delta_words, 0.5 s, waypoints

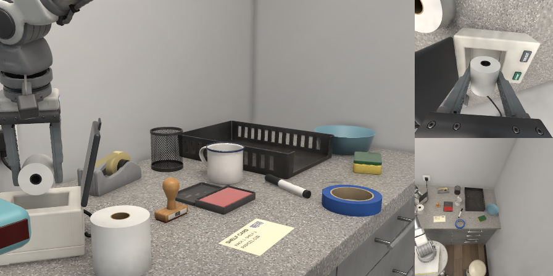R -263 216 692, -7 97 25, -97 0 -25, 49. Camera 333, 0 22 98, 100 0 0

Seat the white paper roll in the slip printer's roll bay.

R left 1 down 24 away 1 close 8
